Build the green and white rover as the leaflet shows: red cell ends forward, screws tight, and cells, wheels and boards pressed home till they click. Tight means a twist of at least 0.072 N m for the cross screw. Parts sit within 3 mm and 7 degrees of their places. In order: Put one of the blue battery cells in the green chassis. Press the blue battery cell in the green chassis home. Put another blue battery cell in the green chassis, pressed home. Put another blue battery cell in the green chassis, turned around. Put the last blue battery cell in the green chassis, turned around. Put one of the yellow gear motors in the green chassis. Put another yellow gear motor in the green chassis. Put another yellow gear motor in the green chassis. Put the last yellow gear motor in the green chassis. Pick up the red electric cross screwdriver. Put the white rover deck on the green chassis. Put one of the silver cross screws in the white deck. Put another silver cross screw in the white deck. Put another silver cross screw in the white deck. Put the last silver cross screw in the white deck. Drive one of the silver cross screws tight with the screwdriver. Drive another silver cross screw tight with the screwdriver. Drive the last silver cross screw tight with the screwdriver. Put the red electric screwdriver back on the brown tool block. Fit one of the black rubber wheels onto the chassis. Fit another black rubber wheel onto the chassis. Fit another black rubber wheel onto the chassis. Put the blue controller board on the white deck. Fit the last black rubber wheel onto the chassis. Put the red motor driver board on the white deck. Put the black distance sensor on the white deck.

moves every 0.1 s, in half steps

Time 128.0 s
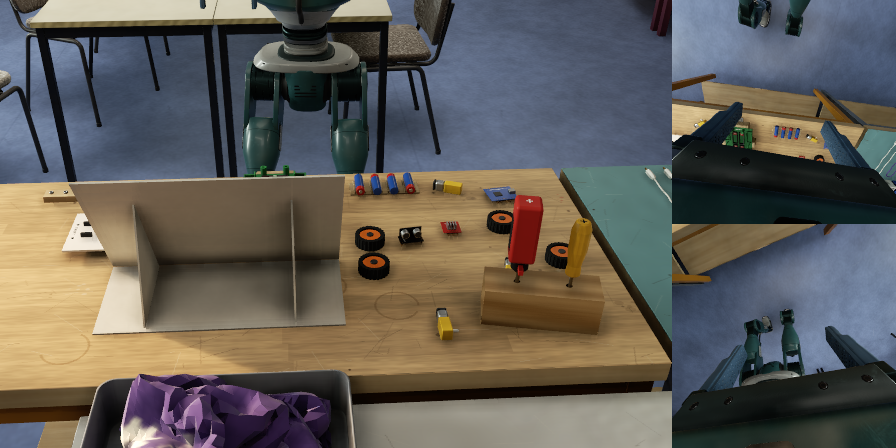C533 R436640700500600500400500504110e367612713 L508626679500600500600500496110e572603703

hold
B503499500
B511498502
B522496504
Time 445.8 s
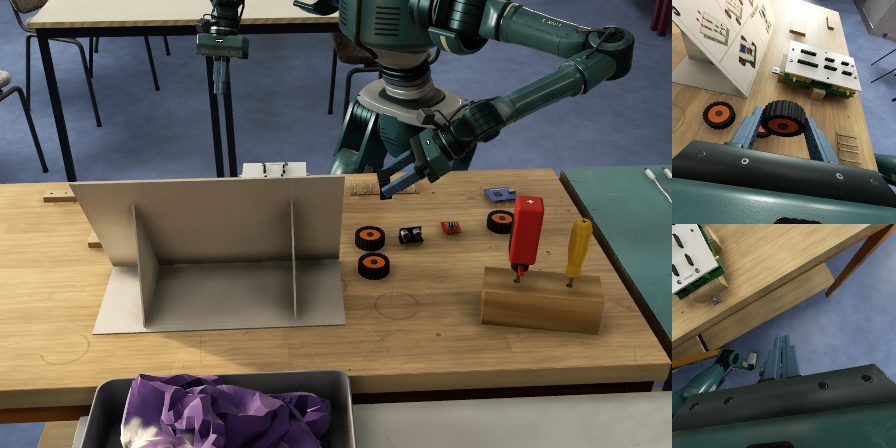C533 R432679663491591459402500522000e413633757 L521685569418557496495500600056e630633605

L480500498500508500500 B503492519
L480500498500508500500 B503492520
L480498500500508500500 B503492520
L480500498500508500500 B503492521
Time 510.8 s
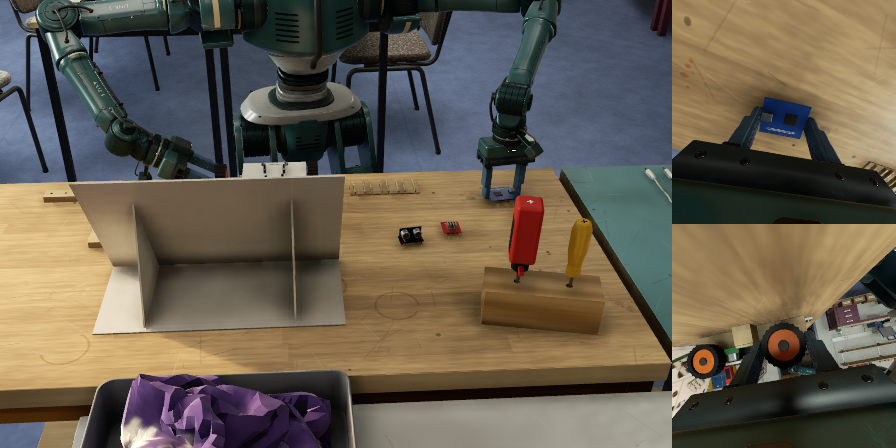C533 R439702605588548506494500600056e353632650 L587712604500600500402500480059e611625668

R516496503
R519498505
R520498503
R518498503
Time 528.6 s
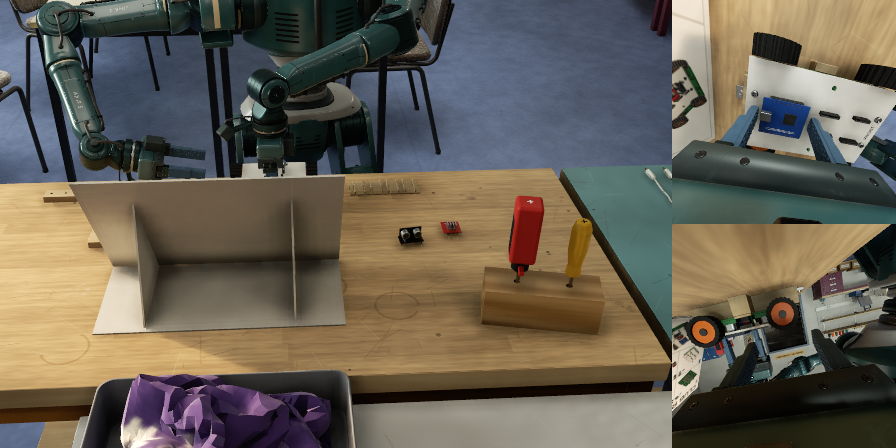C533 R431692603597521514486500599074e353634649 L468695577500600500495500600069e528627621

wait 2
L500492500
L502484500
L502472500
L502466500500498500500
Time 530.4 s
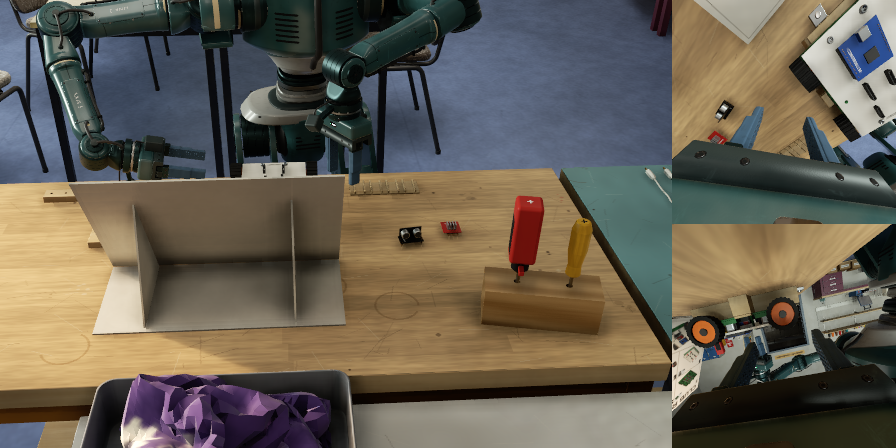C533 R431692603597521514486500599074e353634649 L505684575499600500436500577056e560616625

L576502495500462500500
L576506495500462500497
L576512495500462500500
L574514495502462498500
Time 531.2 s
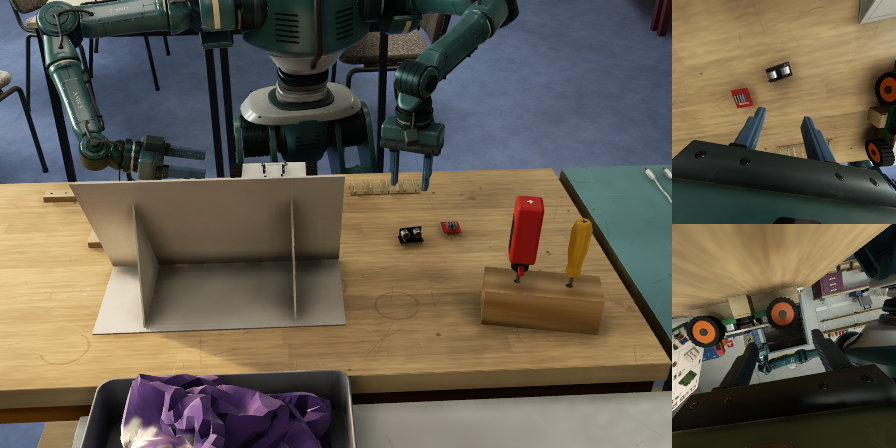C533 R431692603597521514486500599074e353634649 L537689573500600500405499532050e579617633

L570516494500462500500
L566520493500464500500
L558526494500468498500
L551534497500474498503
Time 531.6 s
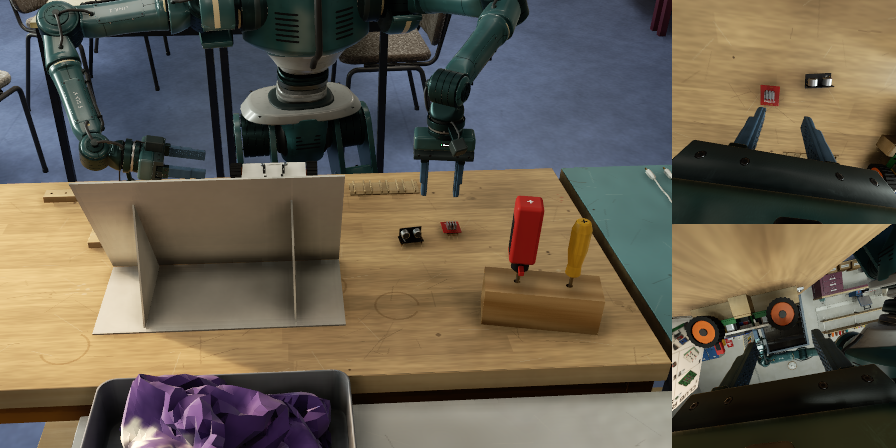C533 R431692603597521514486500599074e353634649 L551693572500600500400500506050e585619636

L535538498500482500500
L523540498498490500495
L511536498500494500500
L504526499500496500500
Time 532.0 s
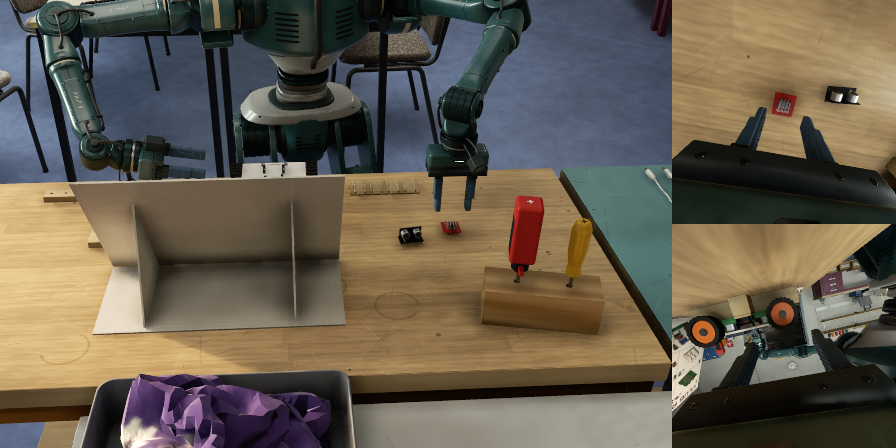C533 R431692603597521514486500599074e353634649 L556701572500600500400500496048e586623636

L500514500
hold
hold
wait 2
L500506500
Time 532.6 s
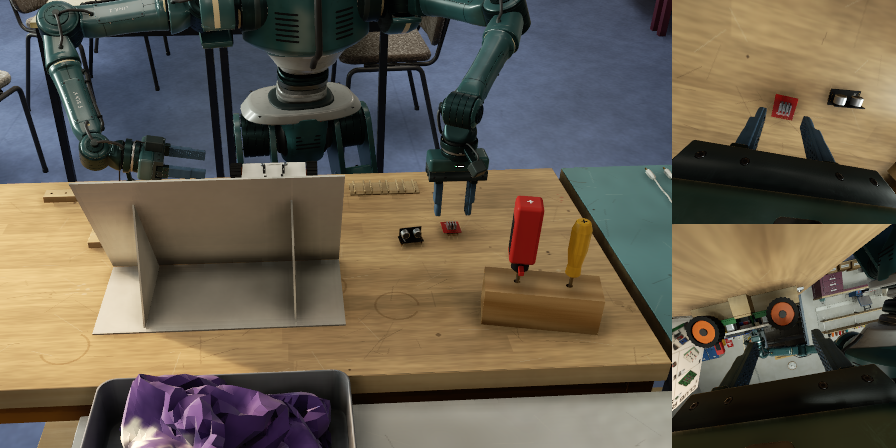C533 R431692603597521514486500599074e353634649 L556703572500600500400500495048e586624636

L500512500500500500503
L500520500
L498526498500500500494
L498530498
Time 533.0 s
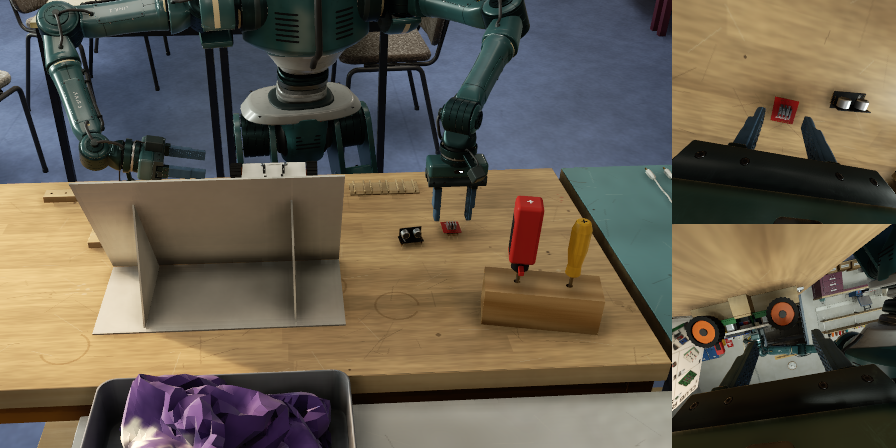C533 R431692603597521514486500599074e353634649 L556706571500600500400500495050e585626636

L498528498
L500522498
L500518500
L500510500
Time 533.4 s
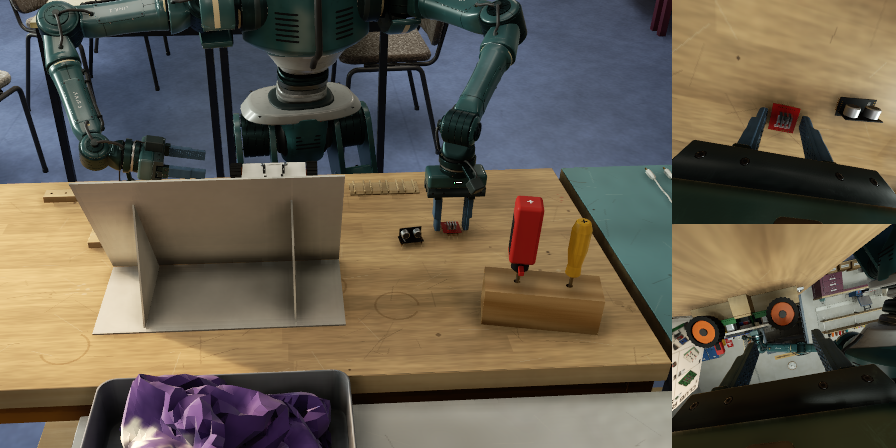C533 R431692603597521514486500599074e353634649 L556711571500600500400500495045e584629635

hold
hold
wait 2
L500498500498500500460
L500500500500500500460
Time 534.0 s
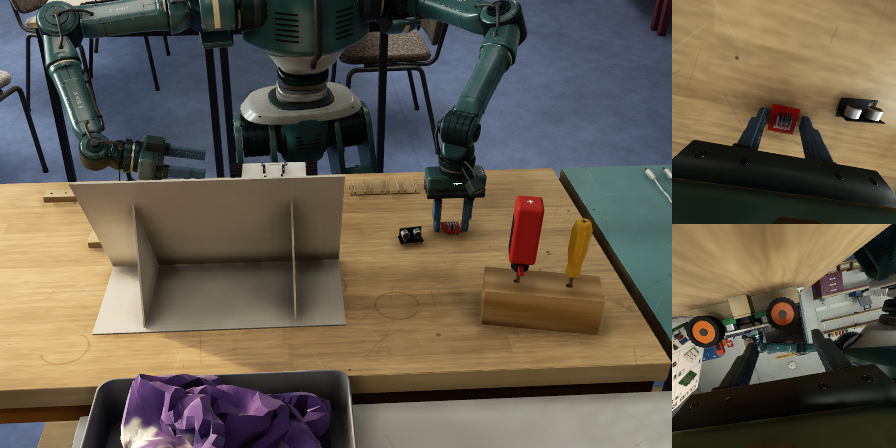C533 R431692603597521514486500599074e353634649 L556712571500600499400500495041e584629635

L500500500500500500460
L498500500500500500463
L500500500
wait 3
L500494500
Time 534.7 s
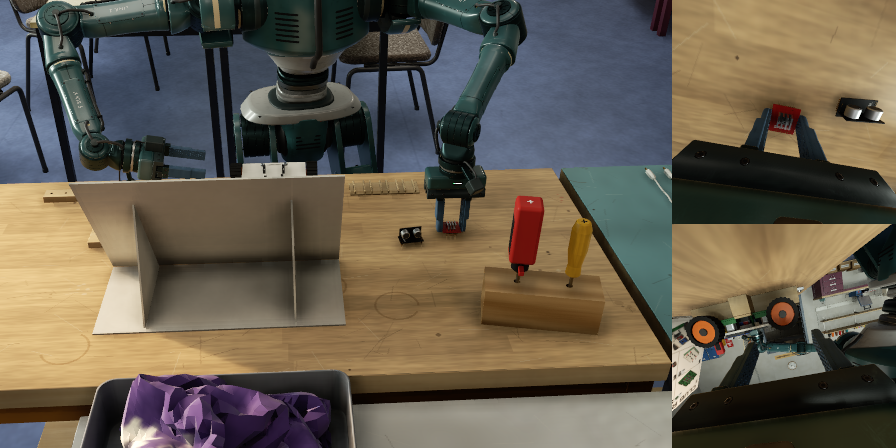C533 R431692603597521514486500599074e353634649 L556712571500600500400500495035e584629635

L500484500
L500472498
L500462498
L496452501
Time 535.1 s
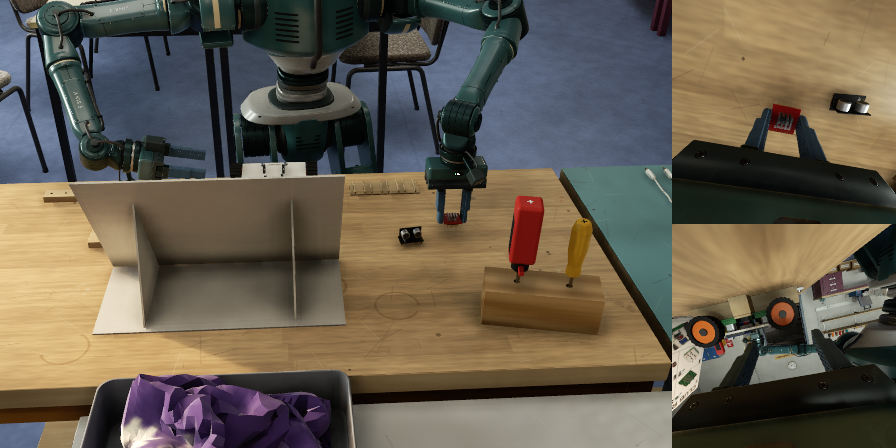C533 R431692603597521514486500599074e353634649 L556705571500600499400500495035e585627635

L489446504500502500500e501464504
L474450508500512500500
L459456511500524500500
L443466514502532500500
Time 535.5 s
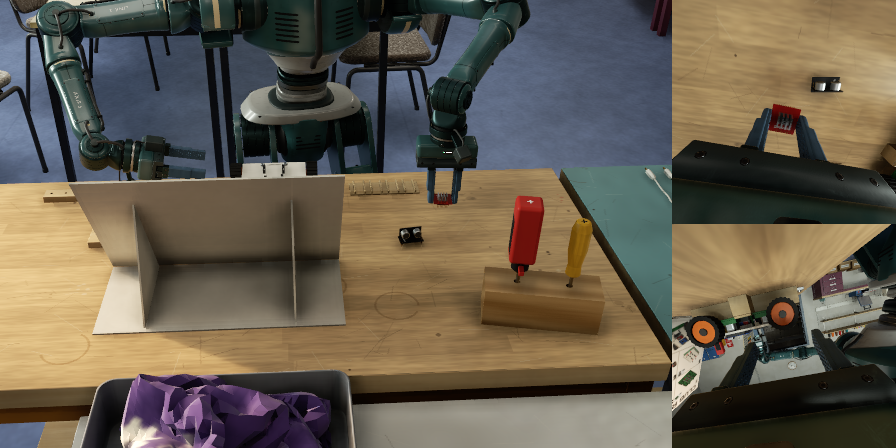C533 R431692603597521514486500599074e353634649 L550695573500600499400500507035e585620636

L434474519502536498500
L429478522500538500500
L429478524500538500500
L431476524500536500500
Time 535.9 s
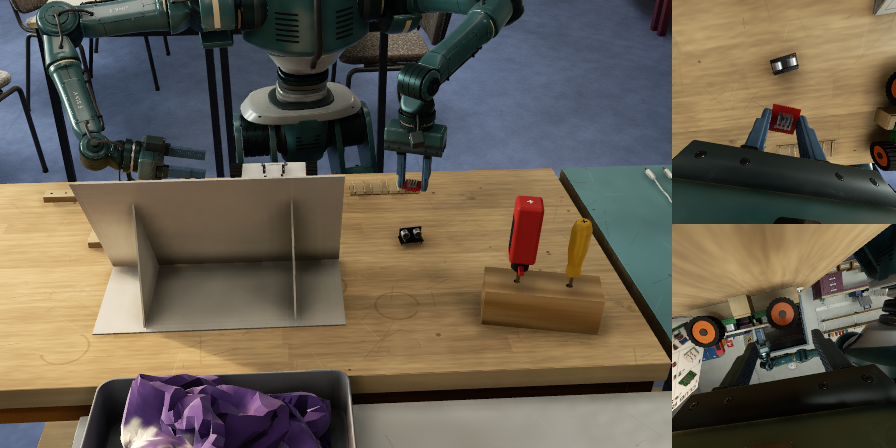C533 R431692603597521514486500599074e353634649 L535690577500600500406500534035e581617634

L431476524502536500500
L431476522502538502500
L429478522500538500500
L429478522500538500500
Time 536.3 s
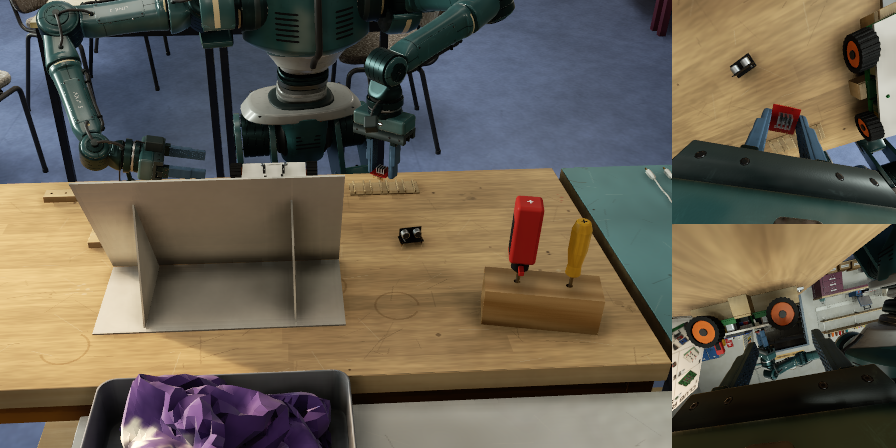C533 R431692603597521514486500599074e353634649 L520685582500600500418500558035e575614631

L427480520500538500500
L426484517500538502500
L424492515500538500500
L422496515502536500500e447496480
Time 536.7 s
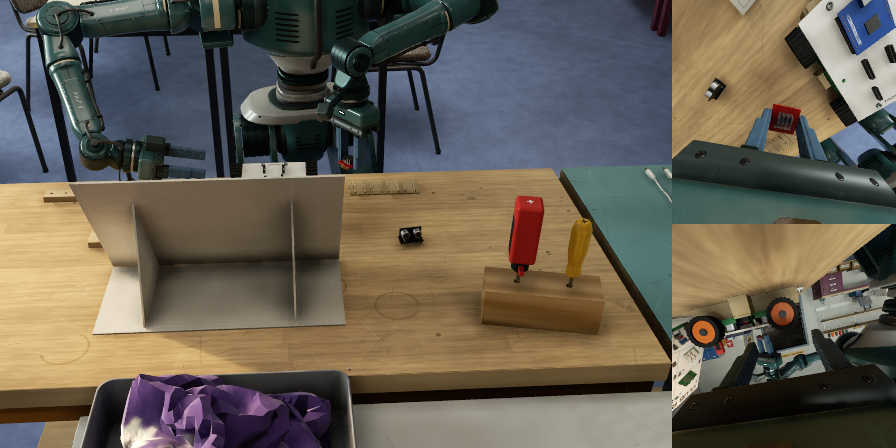C533 R431692603597521514486500599074e353634649 L505683585500600500438500578035e567613627

L422500515502536500500
L422498517500538502500
L422500519500538502500
L422498517498538500500
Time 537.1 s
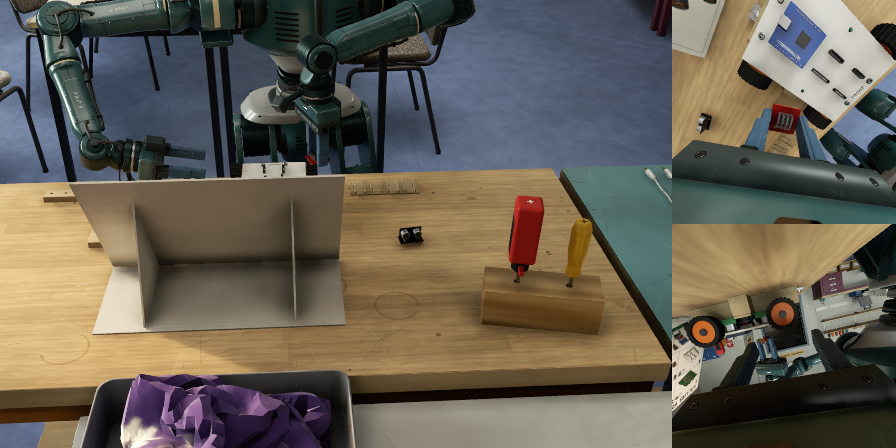C533 R431692603597521514486500599074e354634649 L488682589500600501461499592035e555613624

L424500517500538500500
L430500516500538500500
L436504515500536502500
L445512511500528502500
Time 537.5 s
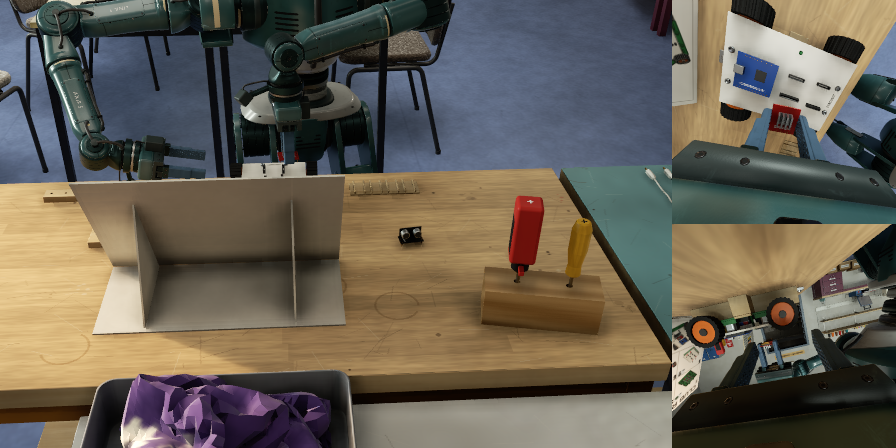C533 R431692603597521514486500599074e354634649 L474683592500600500487500599035e543615622

L454522508500520500500
L471528503500510500500
L484532501500506500500
L494528501
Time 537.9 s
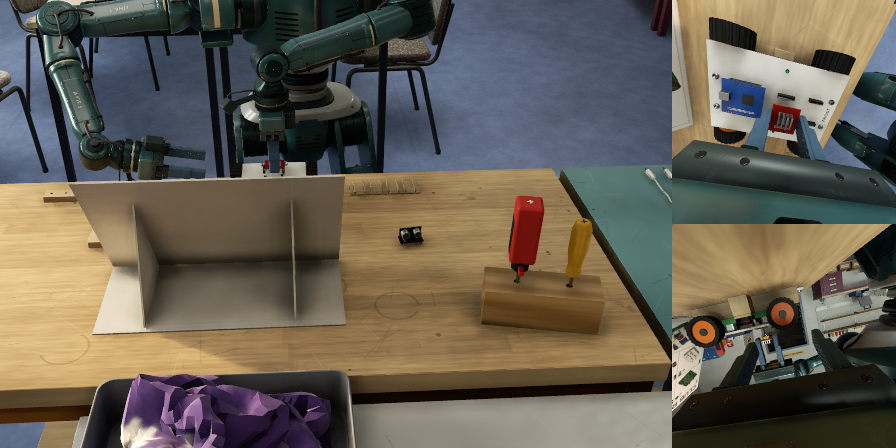C533 R431692603597521514486500599074e353634649 L468689593500600501495499600035e536619621

L496522501
L496510501
hold
hold
L500500500
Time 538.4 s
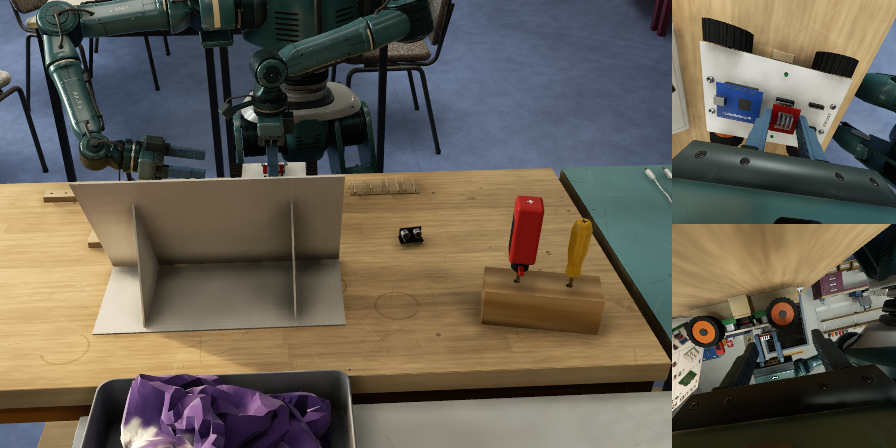C533 R431692603597521514486500599074e353634649 L467691593500600501495499600035e535621621

L500500500500502500500
hold
hold
L500504498
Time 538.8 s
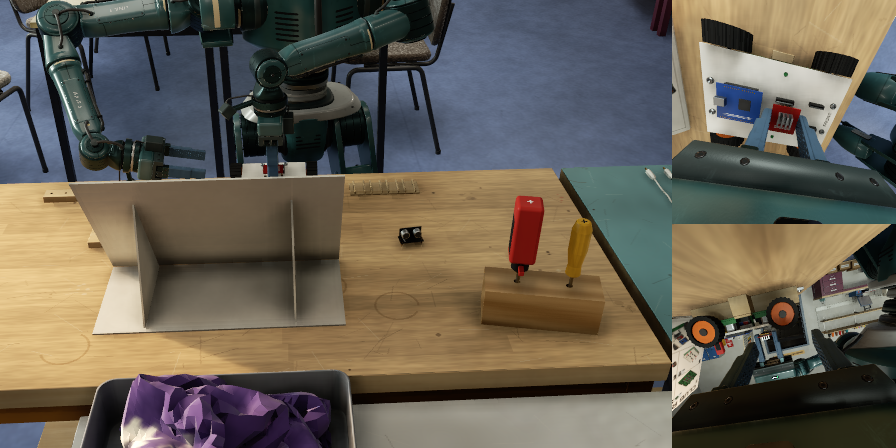C533 R431692603597521514486500599074e353634649 L467691593500600501495499600035e535621621

L499510496498500502500
L499512496
L498512498
hold
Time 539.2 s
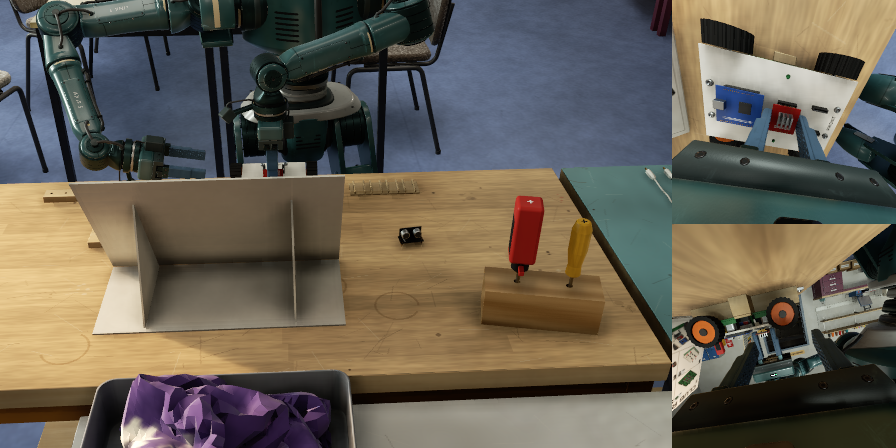C533 R431692603597521514486500599074e354634649 L467693592499600500495500600035e535622621

hold
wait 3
L502500500
L504500501
L502502500
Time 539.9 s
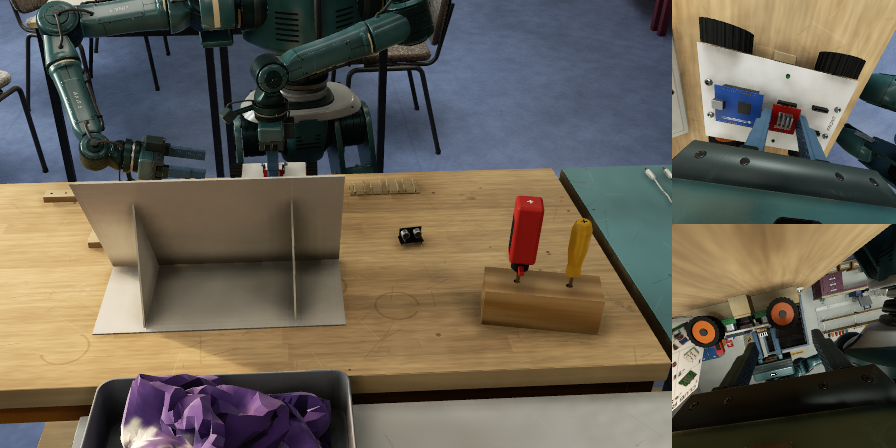C533 R431692603597521514486500599074e354634649 L467693592499600500495500600035e535622621

L502504500
L500506500
L500508500
hold
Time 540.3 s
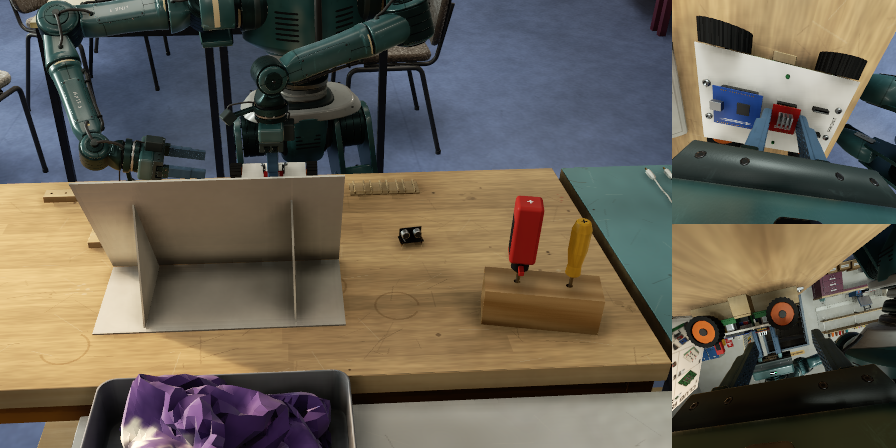C533 R431692603597521514486500599074e353634649 L467695592499600500495500600035e535622621

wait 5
L502502500
L502506500
L500508500
L500510500
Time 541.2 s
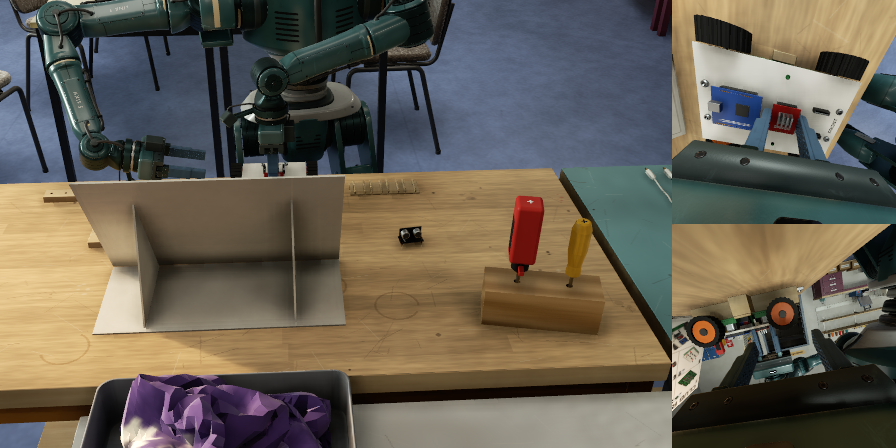C533 R431692603597521514486500599074e353634649 L467695593499600500495500600035e535623621

L500510500500500500500
L500512500
L500514500
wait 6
L500512500
L500510500
L500506500
L500504500
L500502500
L500500500
L500498500
L500496500
hold
hold
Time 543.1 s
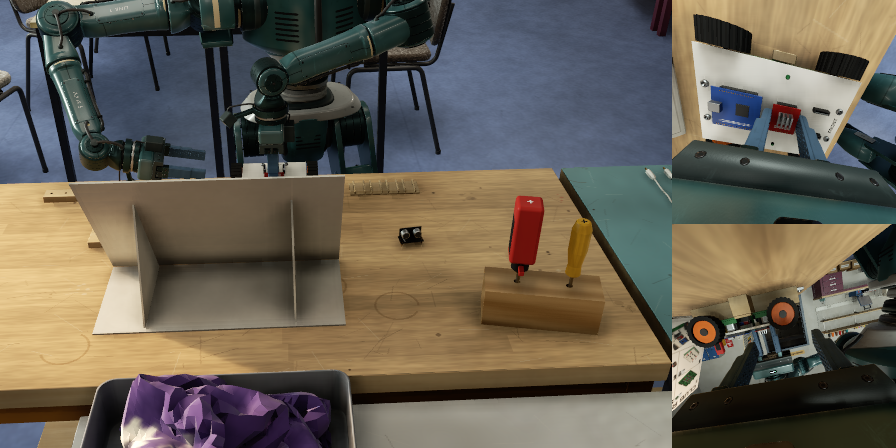C533 R431692603597521514486500599074e353634649 L467695593500600500495500600035e535623621

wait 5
L498500500500500500514
L498500500500500500506
hold
hold
hold
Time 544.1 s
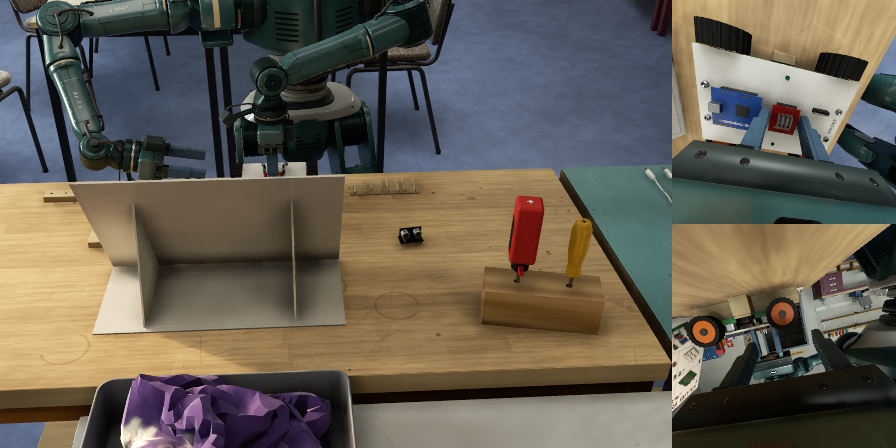C533 R431692603597521514486500599074e353634649 L467695592500600500495500600041e535623621

hold
L502494500
L502484500
L502472500
L502466500
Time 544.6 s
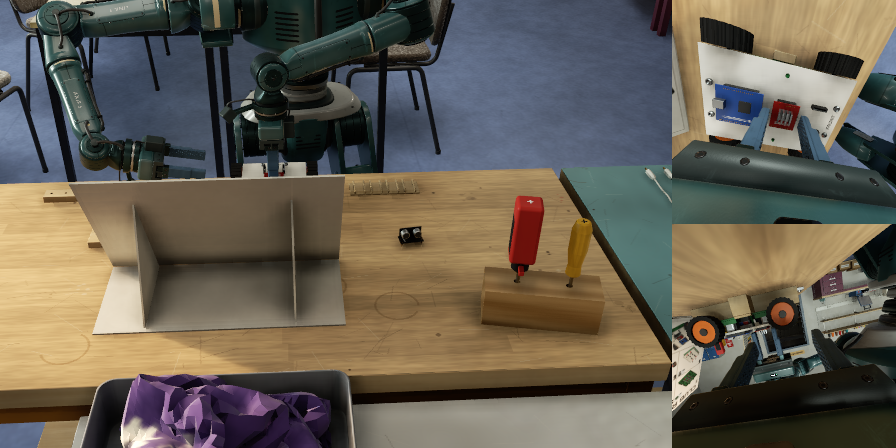C533 R431692603597521514486500599074e354634649 L468692593500600500495500600041e536621621

L509464495500498500500
L518464491500492500500
L522476490500480500500
L520488491500468500500
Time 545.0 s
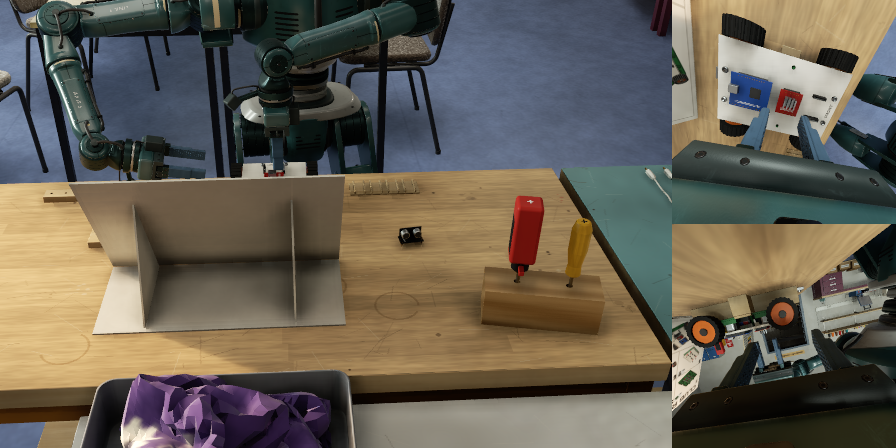C533 R431692603597521514486500599074e354634649 L471685591499600500488500599041e539617621

L520494491500462500500
L524496490500460500500
L526498488500462500500
L529500487500462500500
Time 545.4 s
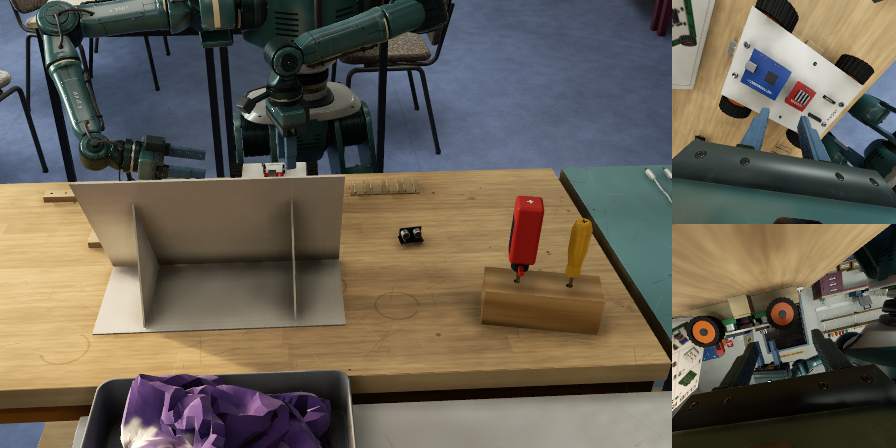C533 R431692603597521514486500599074e354634649 L475684589499600500462500592041e542616622

L529500485500460500500e516490503
L529500487502462500500e515488505
L531500487500462500500e518492503
L533500488500460498500
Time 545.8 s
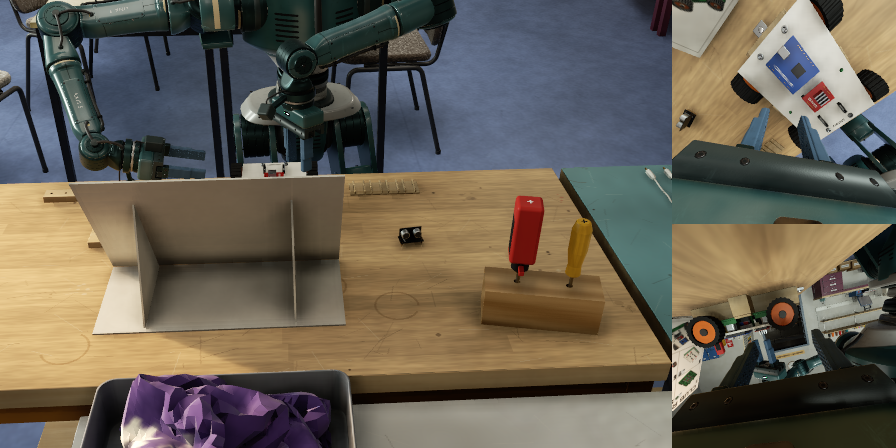C533 R431692603597521514486500599074e353634649 L482684586499600500437500578041e546614622

L531500485500462500500
L531502485500462500500
L531502485500462500500
L529500485500462500500
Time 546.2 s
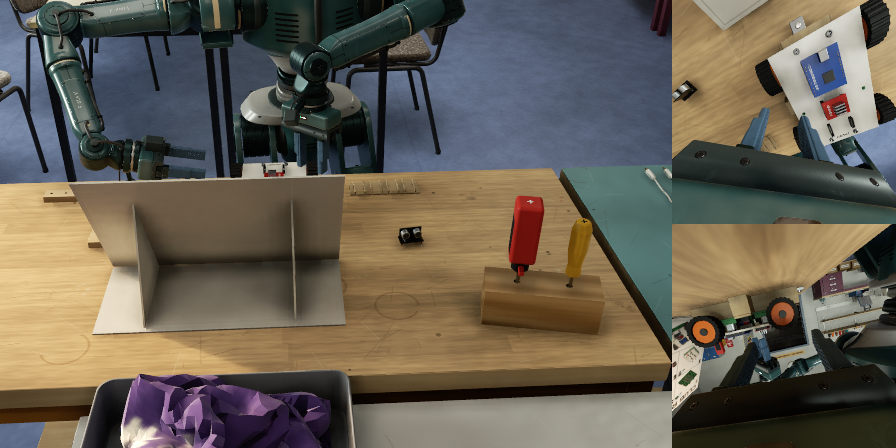C533 R431692603597521514486500599074e353634649 L488684584500600500418500557041e550614623

L529502487500462500500
L529502487500460500500
L531504485500460500500
L531504485500462500500
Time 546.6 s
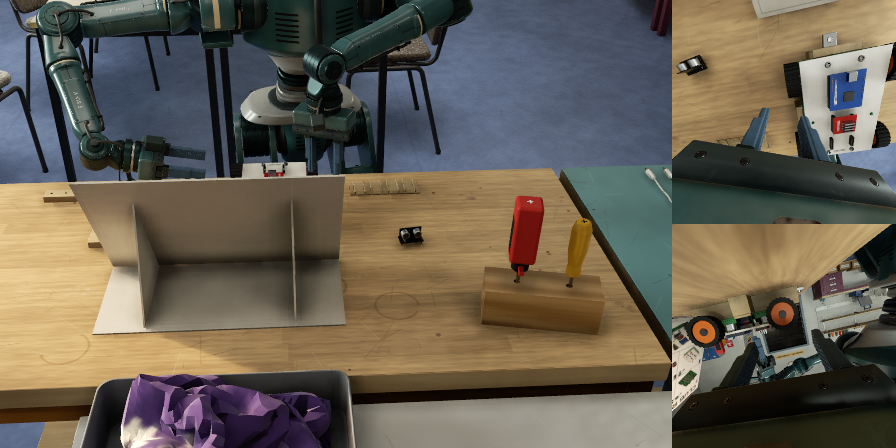C533 R431692603597521514486500599074e353634649 L494685581499600500405500531041e554613624

L533504486500462498500
L533502486500462498500
L533502486500462500500
L531502487500464500500
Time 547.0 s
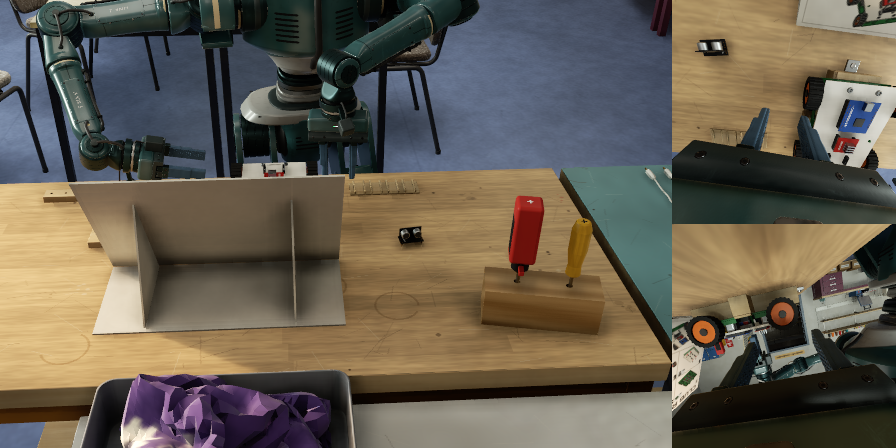C533 R431692603597521514486500599074e353634649 L501685578500600500400500504041e557613624

L520502491500478500500
L507500497500492500500
hold
hold
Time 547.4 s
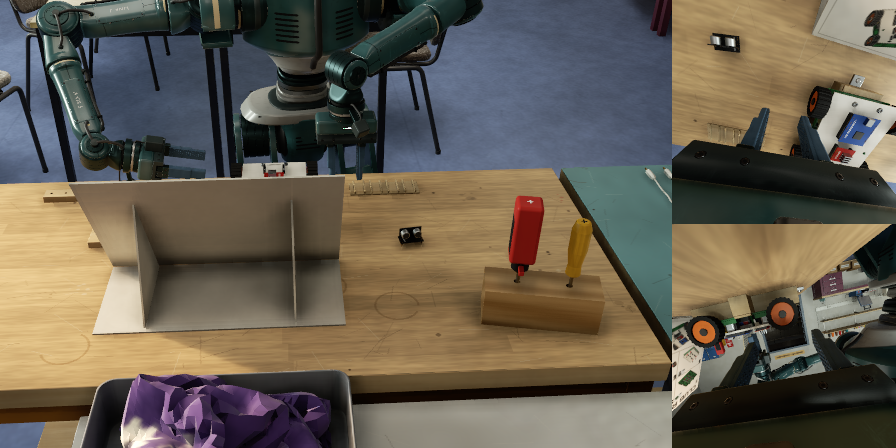C533 R431692603597521514486500599074e353634649 L504685577500600500400500493041e558613625

L513502494500484500500
L526504488500468500500
L533504486500462500500
L533504486500462500500
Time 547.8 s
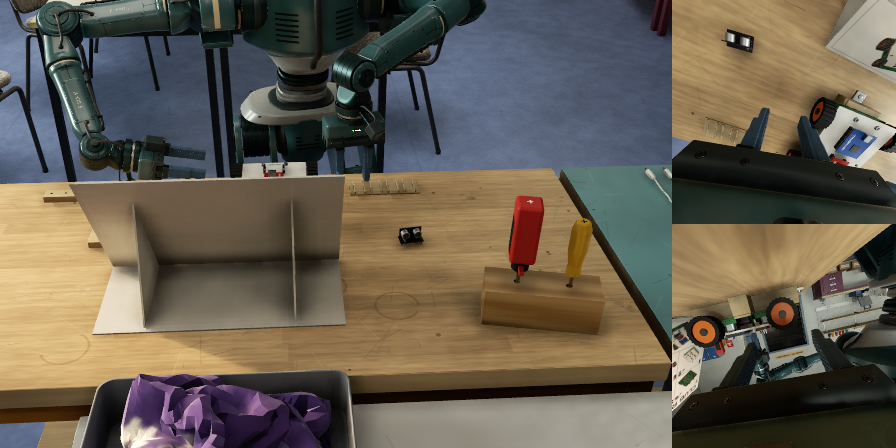C533 R431692603597521514486500599074e353634649 L508686575500600500403500476041e560613625

L533504486500462500500
L533504488500462500500
L533504488500460500500
L531506487500460500500
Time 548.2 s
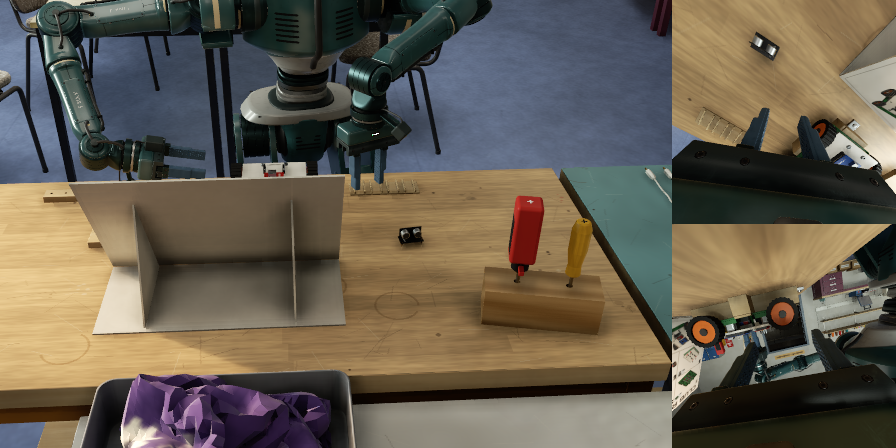C533 R431692603597521514486500599074e353634649 L515687572500600500414500449041e563613626

L529506487500462500500e506496503
L527506486500462500500
L525506486500462500500
L523508486500462500500
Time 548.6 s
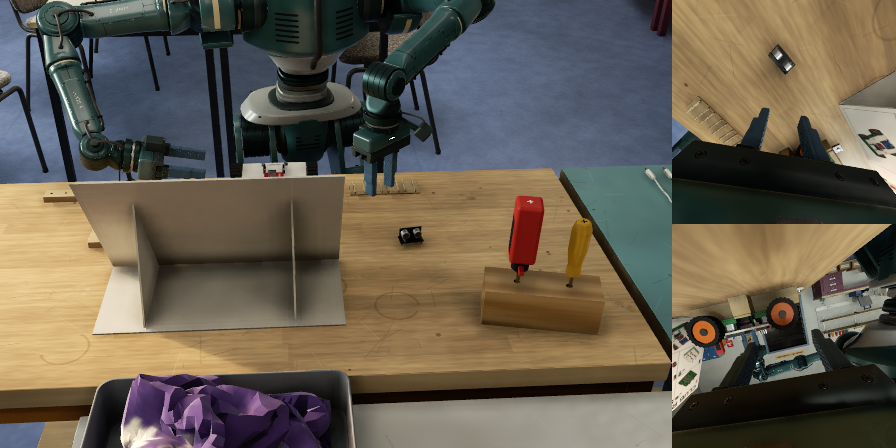C533 R431692603597521514486500599074e353634649 L521688569500600500431500427041e564613627

L524510488500462500500
L524510488500460500500
L525510486500460500500
L525512484500462498500
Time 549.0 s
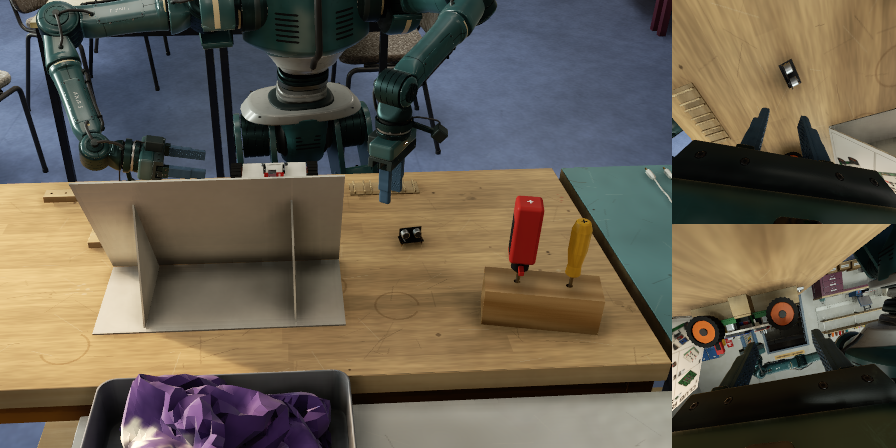C533 R431692603597521514486500599074e353634649 L526690567500600500455500411041e565614627

L525512484500462498500
L522512488500462500500
L520510489500462500500
L520512489500462500500
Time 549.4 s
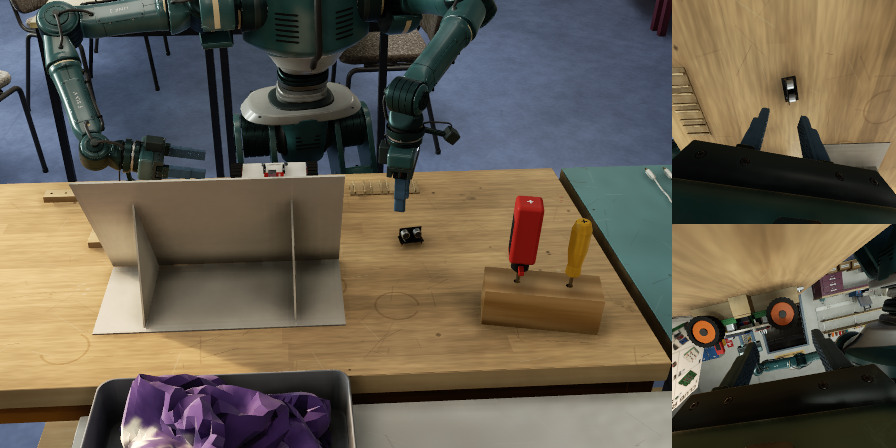C533 R431692603597521514486500599074e353634649 L531693564500600500481500402041e565616626

L516512491500462500500
L516516493500462500500
L516526493500468500500
L516536493500474500500
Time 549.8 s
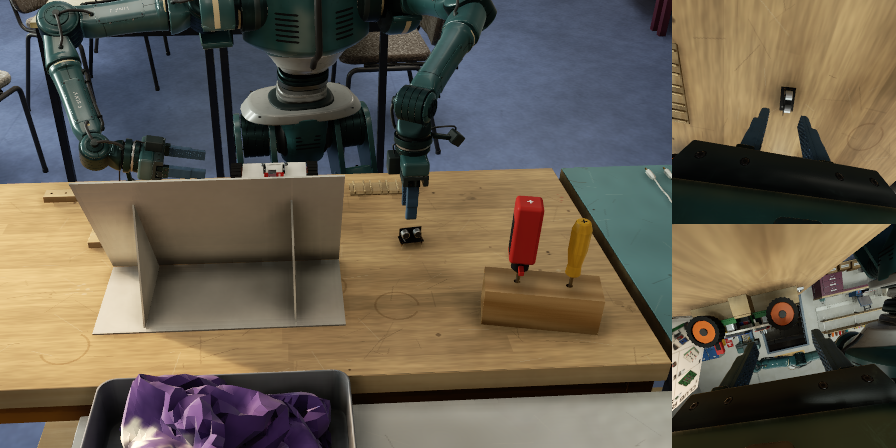C533 R431692603597521514486500599074e353634649 L534696562500600500508500400041e565618626

L511534494500480500500
L505524497498486500500
L500512500
hold
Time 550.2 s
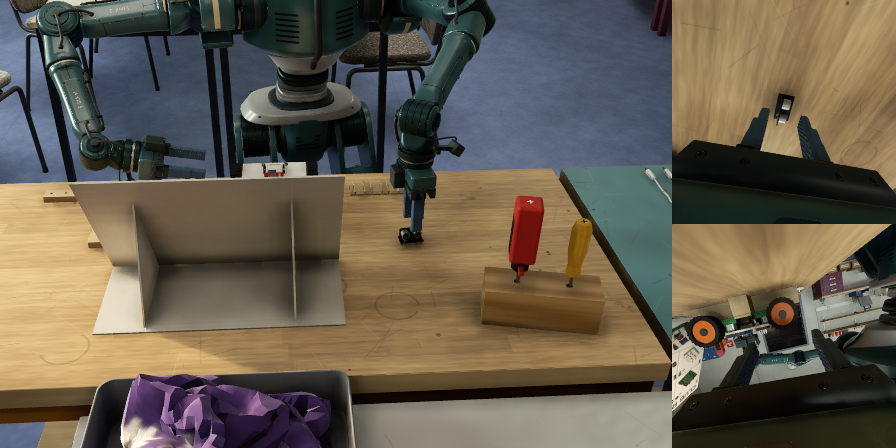C533 R431692603597521514486500599074e353634649 L535702561500600500518500402041e565621625

L500500500
hold
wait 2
L500506500
L500512500
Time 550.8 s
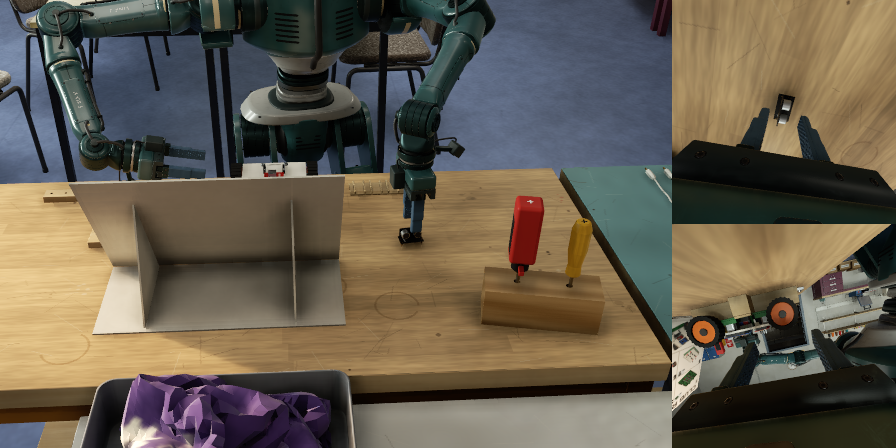C533 R431692603597521514486500599074e353634649 L535703561500600500518500402041e565622625

L500518500
L500518500500498500503
L498522500
L498524502502500500495
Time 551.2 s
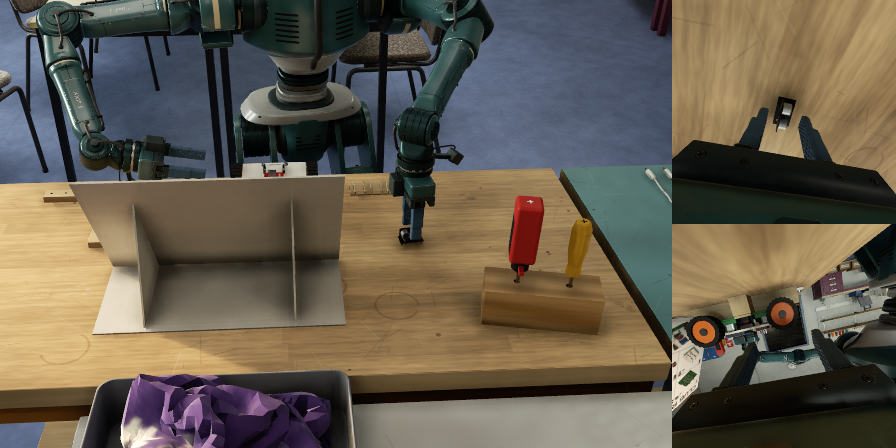C533 R431692603597521514486500599074e353634649 L535707561500600500519500402044e564624625

L500524502
L502522500500500498493
L500520500
L500514500
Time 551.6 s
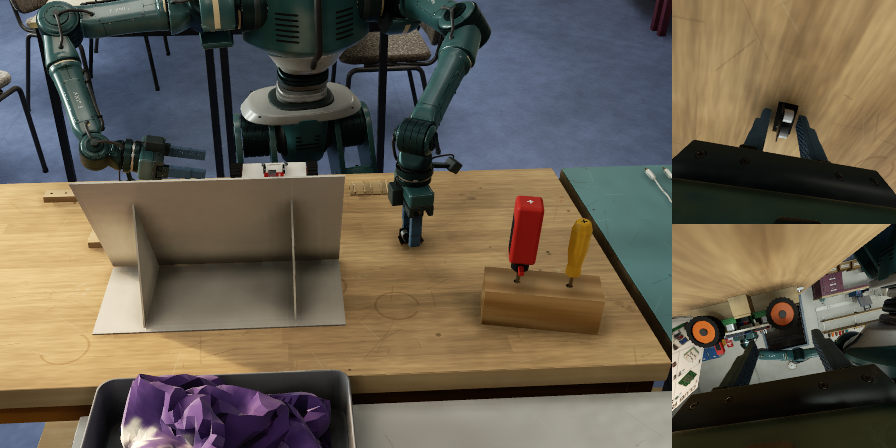C533 R431692603597521514486500599074e353634649 L535711561501600501519501402036e563627624

L500506500
hold
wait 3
L500500498
L501500496500500502464
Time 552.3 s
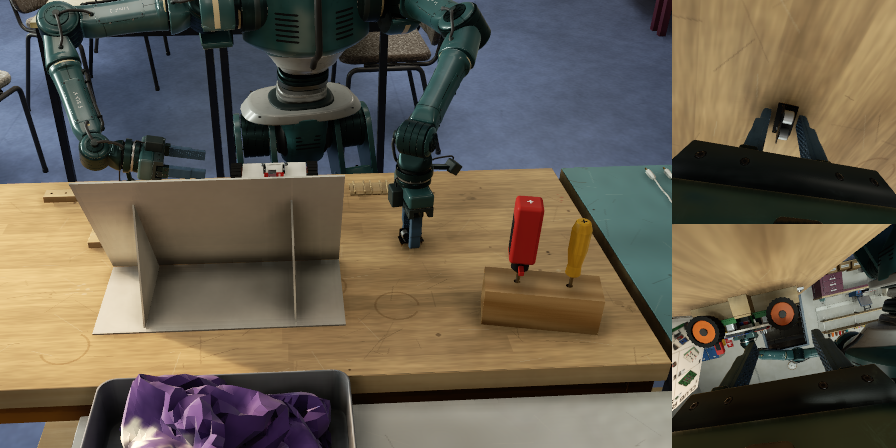C533 R431692603597521514486500599074e353634649 L535712561501600500519500402036e563627624

L498502498
L500502500500500500500
hold
hold
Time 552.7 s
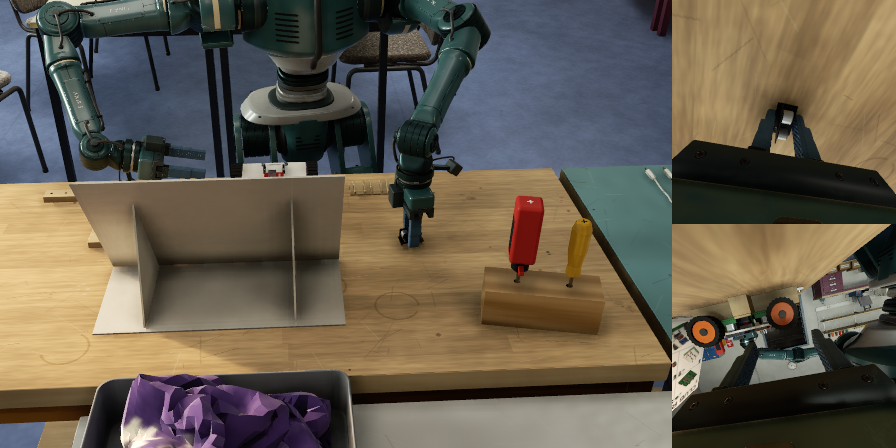C533 R431692603597521514486500599074e353634649 L535712561500600500519500402025e563628624

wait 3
L498494500500502500500
L498484500500506500500
L500472498500508500500
L500462500500510500500
